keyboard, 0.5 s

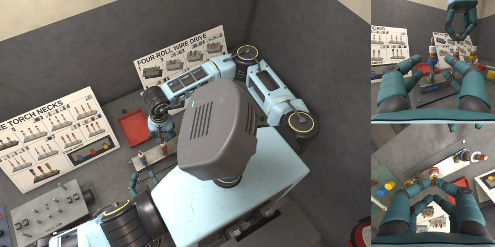R -102 888 468, 0 100 1, -100 0 -2, 5, tips 18 -11 130, 19 10 131, -19 6 130, -19 -6 130. L -173 959 336, -11 -22 97, 99 0 11, 42, tips 19 29 131, 19 -30 132, -19 -29 131, -19 29 131. Base. Camera 1079, -2 86 50, 100 2 0

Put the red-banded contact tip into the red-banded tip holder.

R> a1 f3 x5 L> x1
